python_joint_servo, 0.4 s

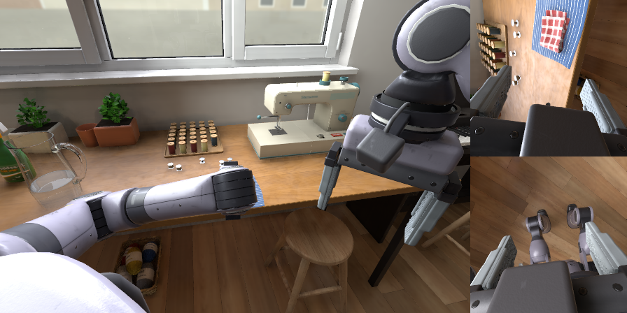R joints 96 -1 -66 79 91 -115 82, 403 27 1015, 0 0 -100, 0 -100 0, 94. L joints 46 43 -51 125 13 -115 -7, 472 299 874, 59 47 -65, -51 -41 -76, 94. Torso joints 284. Camera 132 51 1231, 70 48 -52, 57 -82 0
right.servo_j([1.671, -0.014, -1.147, 1.385, 1.596, -2.003, 1.426])
right.gripper.move(0.094)
left.servo_j([0.799, 0.747, -0.887, 2.177, 0.222, -2.002, -0.128])
left.gripper.move(0.094)
torso.move(0.284)

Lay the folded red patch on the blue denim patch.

right.servo_j([1.674, -0.015, -1.146, 1.381, 1.597, -2.005, 1.425])
left.servo_j([1.011, 0.949, -0.930, 2.217, 0.666, -2.009, 0.006])
torso.move(0.282)
